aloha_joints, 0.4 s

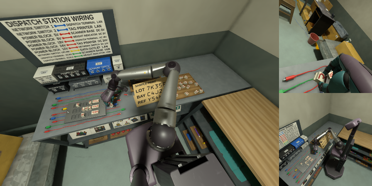R joints 32 76 79 101 145 -57 100, 405 240 126, 0 14 -99, -60 79 11, 9, tips 16 30 124, 17 61 126, 7 45 63, -10 42 56, -22 42 51. Torso joints 758. Base. Camera 11 130 772, 53 -18 -83, -32 -95 0
[0.564, 1.322, 1.384, 1.770, 2.522, -0.995, 1.747, 0.09, 0.016, 0.030, 0.124, 0.017, 0.061, 0.126, 0.007, 0.045, 0.063, -0.010, 0.042, 0.056, -0.022, 0.042, 0.051, 0.758, 0.000, 0.000, 0.000]

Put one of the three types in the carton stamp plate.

[0.215, 1.242, 1.228, 1.541, 2.490, -0.599, 2.175, 0.00, 0.018, 0.047, 0.119, 0.018, 0.046, 0.119, 0.007, 0.045, 0.063, -0.010, 0.042, 0.057, -0.021, 0.042, 0.051, 0.758, 0.000, 0.000, 0.000]
